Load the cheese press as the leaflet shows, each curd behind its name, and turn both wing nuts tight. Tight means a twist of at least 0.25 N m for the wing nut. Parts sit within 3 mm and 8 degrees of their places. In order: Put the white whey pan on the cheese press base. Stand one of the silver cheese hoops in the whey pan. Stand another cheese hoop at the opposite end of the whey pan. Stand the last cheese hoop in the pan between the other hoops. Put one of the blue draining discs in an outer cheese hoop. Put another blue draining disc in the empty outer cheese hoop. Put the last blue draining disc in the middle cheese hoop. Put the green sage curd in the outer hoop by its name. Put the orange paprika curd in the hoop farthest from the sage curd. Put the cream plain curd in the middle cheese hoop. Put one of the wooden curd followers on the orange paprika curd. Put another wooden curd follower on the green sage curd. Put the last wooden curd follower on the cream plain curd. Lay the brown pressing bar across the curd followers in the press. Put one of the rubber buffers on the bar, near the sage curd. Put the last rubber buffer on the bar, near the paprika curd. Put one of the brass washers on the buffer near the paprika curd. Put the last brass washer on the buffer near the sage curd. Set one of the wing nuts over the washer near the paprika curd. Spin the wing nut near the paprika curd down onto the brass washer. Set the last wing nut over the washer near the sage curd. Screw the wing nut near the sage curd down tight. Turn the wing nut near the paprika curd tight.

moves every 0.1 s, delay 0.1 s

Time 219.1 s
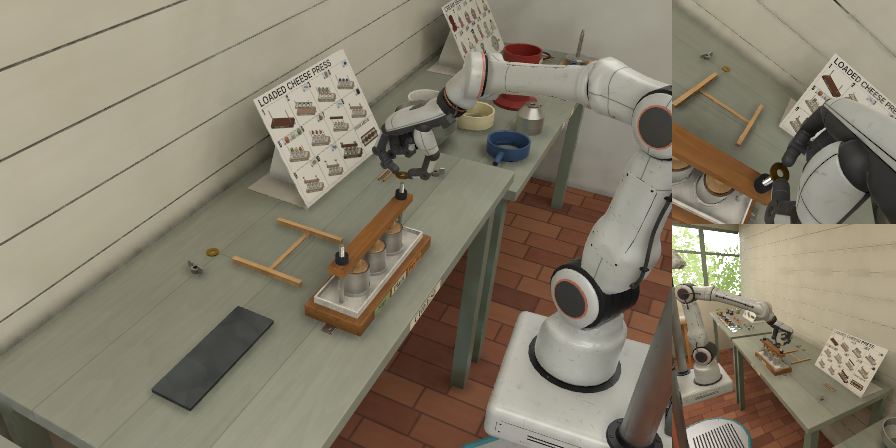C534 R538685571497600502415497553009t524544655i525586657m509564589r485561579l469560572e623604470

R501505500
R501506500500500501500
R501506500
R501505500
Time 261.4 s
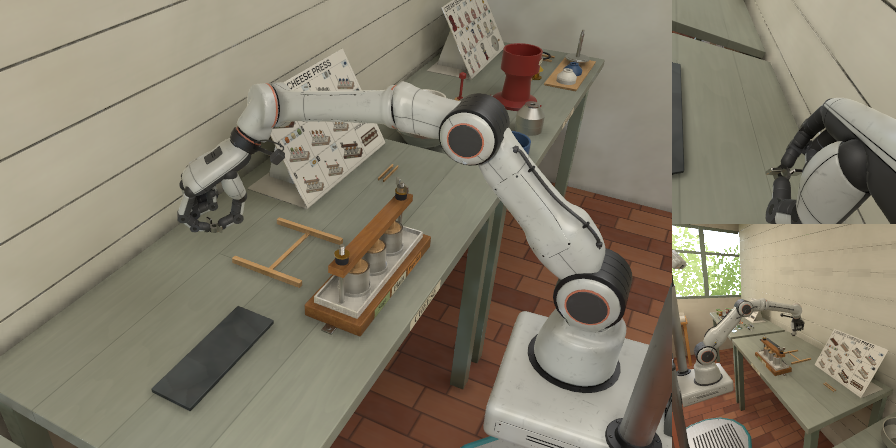C534 R436701542497600499405497468006t524546654i526583656m509564589r486561579l469559572e560628510

R537463485500501498500
R542471482500502498500
R547480480
R549489480499501499500
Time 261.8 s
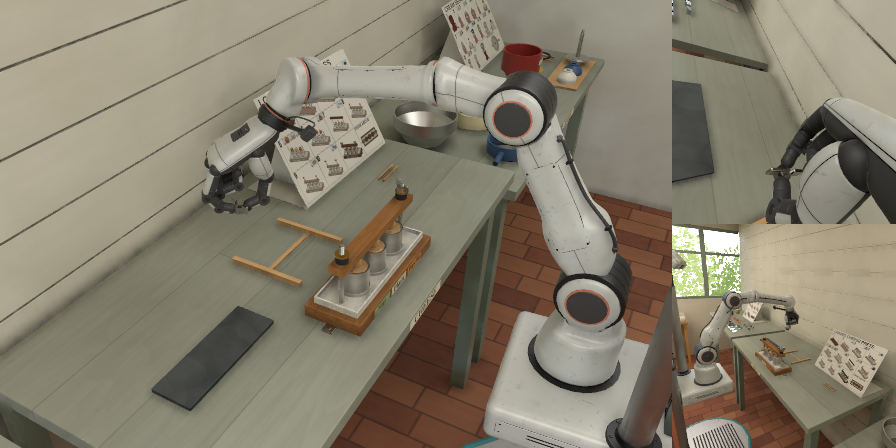C534 R454684534497600499404497471006t524546654i526583656m509564589r485561579l469559572e576615502

R550496479499501498500
R551499478500501498500
R551501478500501498500
R550502479499501498500
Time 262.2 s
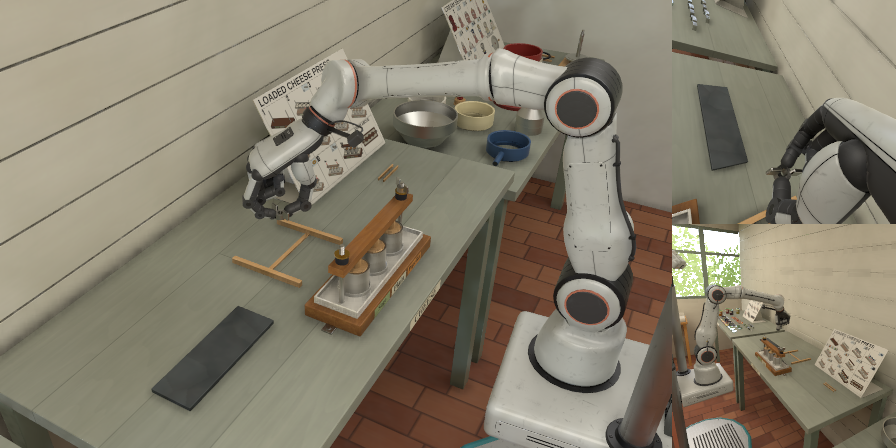C534 R475683525496600500404496474006t524546654i526583656m509564589r485561579l469559572e596606492

R550503479499501498500
R549504479500501498500
R542504482500501498500
R533503486499501498500
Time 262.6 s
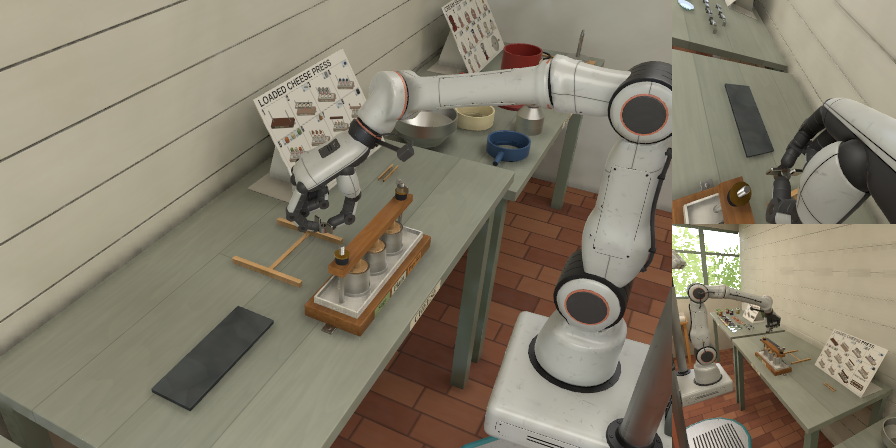C534 R496684516496600500403496476006t524546654i526583656m509564589r485561579l469559572e616603482

R521502491
R509501497
R502501500
hold
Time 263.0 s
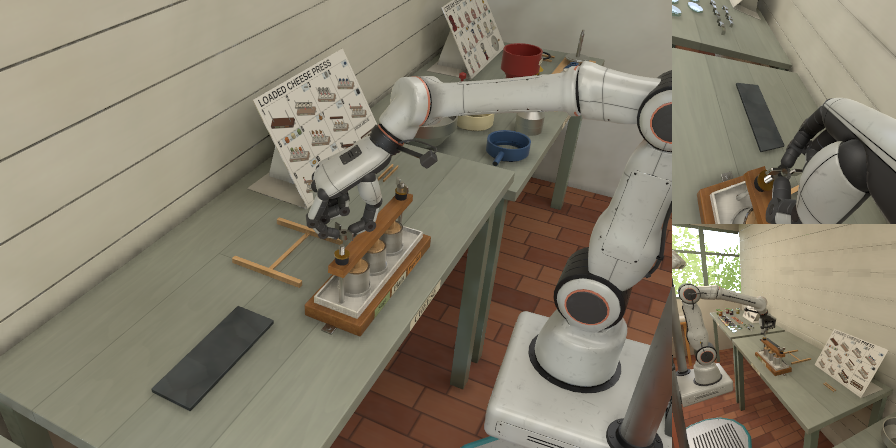C534 R503685513497600499403497477006t524546654i526583656m509564589r485561579l469559572e625604477

hold
R500501500500500499500
R500503499
R499504499501500499500
